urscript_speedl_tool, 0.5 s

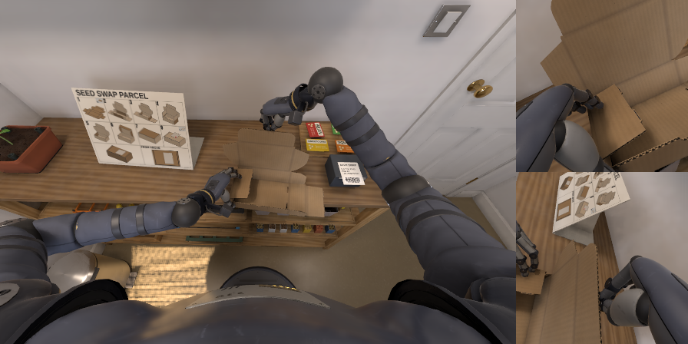R 41 413 435, -5 100 6, -86 -7 51, 0, tips 13 53 121, 20 41 121, 6 55 126, -13 51 122, -28 53 110. L -80 578 314, 38 90 24, -14 31 -94, 96, tips 16 9 122, 20 -97 126, 4 -107 125, -13 -107 122, -28 -104 102. Base. Head 0 56. Camera 1465, 0 83 56, 100 0 0

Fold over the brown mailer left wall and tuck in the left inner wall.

speedl(in_tool([0.070, -0.030, -0.006, 0.00, 0.00, 0.00]), a=5) # right
rq_move(255) # right
set_thumb([0.000, 0.000, 0.000]) # right
set_index([0.000, 0.000, 0.000]) # right
set_middle([0.000, 0.000, 0.000]) # right
set_ring([0.000, 0.000, 0.000]) # right
set_little([0.000, 0.000, 0.000]) # right
speedl(in_tool([0.000, 0.000, 0.000, 0.00, 0.00, 0.00]), a=5) # left
rq_move(10) # left
set_thumb([0.000, 0.000, 0.000]) # left
set_index([0.000, 0.000, 0.000]) # left
set_middle([0.000, 0.000, 0.000]) # left
set_ring([0.000, 0.000, 0.000]) # left
set_little([0.000, 0.000, 0.000]) # left
set_base([0.000, 0.000, 0.000])
set_head([0.00, 0.00])
